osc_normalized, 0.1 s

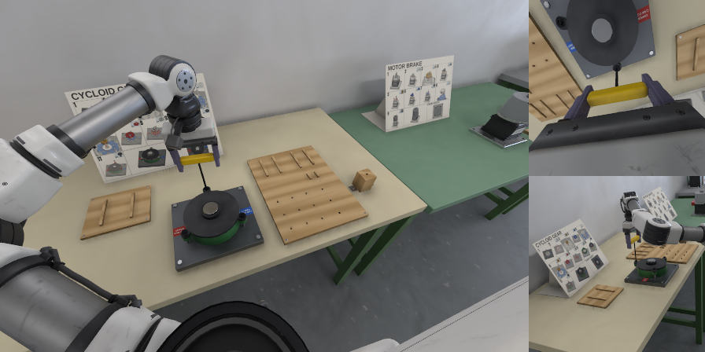R 696 -6 156, 0 0 -100, 12 99 0, 84. Base. Camera 246 -27 536, 66 -24 -72, -34 -94 0

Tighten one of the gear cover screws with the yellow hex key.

[-0.002, 0.001, 0.000, 0.001, 0.004, -0.306, -0.35, 0.000, 0.000, 0.000]
